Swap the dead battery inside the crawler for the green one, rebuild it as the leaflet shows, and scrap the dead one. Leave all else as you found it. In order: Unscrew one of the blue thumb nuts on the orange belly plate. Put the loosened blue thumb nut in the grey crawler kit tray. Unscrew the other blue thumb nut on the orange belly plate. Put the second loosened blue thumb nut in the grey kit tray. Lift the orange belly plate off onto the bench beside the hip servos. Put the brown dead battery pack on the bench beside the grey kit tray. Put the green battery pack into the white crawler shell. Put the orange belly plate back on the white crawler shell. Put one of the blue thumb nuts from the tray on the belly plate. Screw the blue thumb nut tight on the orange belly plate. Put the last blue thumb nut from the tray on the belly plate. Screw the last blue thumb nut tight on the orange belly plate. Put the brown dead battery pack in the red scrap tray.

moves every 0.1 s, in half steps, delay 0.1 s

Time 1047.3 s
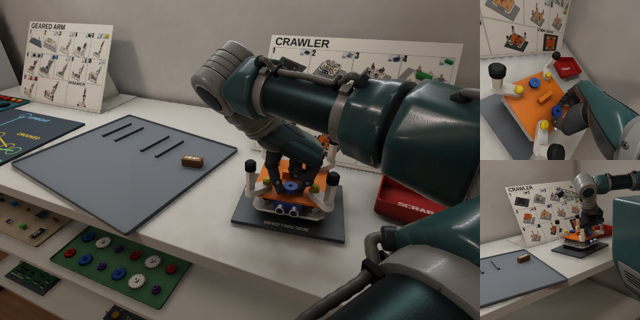C531 R521574348500600500599500512011t515528624i515563625m507545563r490543556l478542551e544524277

R496498501500468500500t500503499i501497499r500499500e504470473
R496496501500430500500t499499500i500501500
R497496503498398501500t499498500i500501500
R497496503500380500500t500498500i500501500
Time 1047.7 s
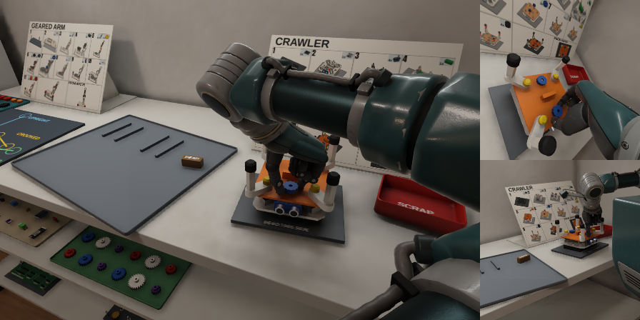C531 R521574348500600500585500553014t515527624i515566626m507545563r490542556l478542551e547522266

R498496501499380498500t500497500i500501500
R498496501502388499500t500497500i500502500
R498498501500396500500t500498500i500503500m500499502r500499502l500499501
R498500501501402502500m500499505r500499506l501498505
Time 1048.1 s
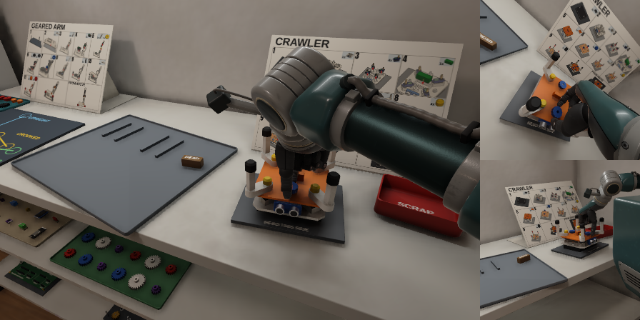C531 R521573349501600500529500596017t515524624i515567626m507545563r490542556l478542551e552527253

R498500501501406502500m500500506r500499505l500499503
R498500501501406502500i500501500m500500506l501498505e504530499
R496502501500402500500m500499506r500500502l500500503e501554525
R496502501500396500500r500500502
